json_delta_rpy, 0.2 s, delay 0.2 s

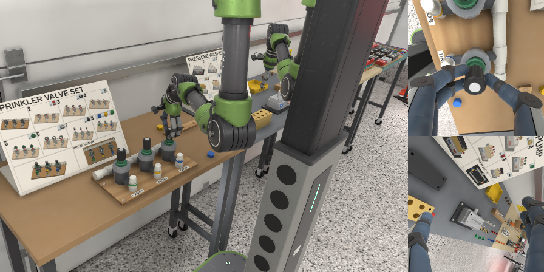R 389 -486 261, 53 -46 -71, 53 -47 70, 126, tips 0 -75 146, 12 74 147, -12 74 147. L 382 101 130, 0 0 -100, 98 -21 0, 21, tips 0 20 145, 12 -19 145, -12 -18 145. Camera -432 893 792, 55 -67 -50, -73 -67 11

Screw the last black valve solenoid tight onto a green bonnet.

{"right": {"position": {"x": -0.1, "y": 0.2, "z": 0.1}}, "left": {"position": {"x": -0.2, "y": 0.4, "z": -0.2}, "grip": 0.26, "thumb": {"thumb_x": 0.0, "thumb_y": 4.9, "thumb_z": 0.2}, "index": {"index_x": 0.0, "index_y": -4.6, "index_z": 0.1}, "middle": {"middle_x": 0.0, "middle_y": -5.3, "middle_z": 0.1}}}
